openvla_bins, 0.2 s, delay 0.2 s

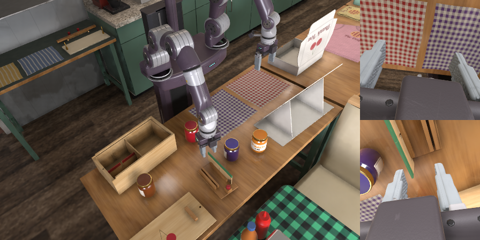R 123 134 1164, 10 69 72, -90 37 -24, 42. L 425 -285 1350, 10 69 71, -79 49 -36, 94. Base. Camera 1092, -10 -69 -71

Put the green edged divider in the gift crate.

142 138 135 127 121 121 97 128 128 128 128 128 128 255 128 128 128
